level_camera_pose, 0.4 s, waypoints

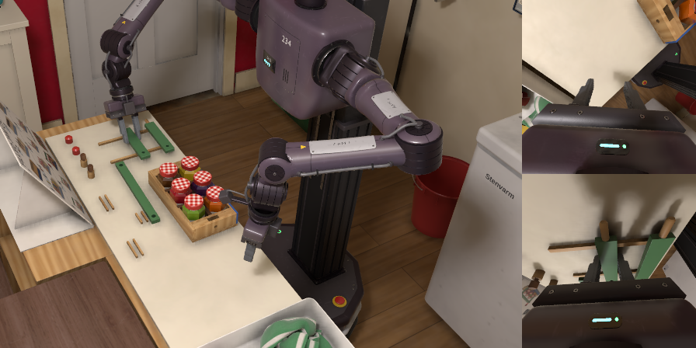R -302 1250 1637, 22 91 -36, 85 0 52, 29. L 60 1141 1106, -10 98 15, 31 -11 94, 55. Base. Camera 1280, 4 64 77, 100 -7 0
R425812659522591464585500552029 L515785527490598515531489594055 B500500500

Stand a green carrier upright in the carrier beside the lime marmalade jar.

R428805655524589462577507564000
